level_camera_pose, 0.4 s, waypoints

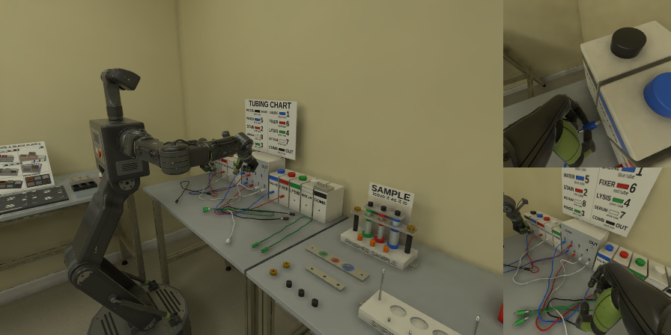R -55 377 1188, -35 90 26, 59 0 81, 17, tips 17 24 106, 17 69 108, 6 43 74, -10 40 66, -21 39 60. L -259 550 1769, 54 84 -6, 59 -42 -69, 1, tips 17 -34 106, 19 -56 108, 6 -45 63, -10 -43 56, -22 -41 51. Base. Camera 1445, 0 28 96, 100 1 0
R486594547465590526559500581017t500500500i500500500m500500500r500500500l500500500 L435638692554584494559458431001t500500500i500500500m500500500r500500500l500500500 B500500500

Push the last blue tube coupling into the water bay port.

Rt500499500m500500499 L437639693554584492556458429000t502483490i504517489
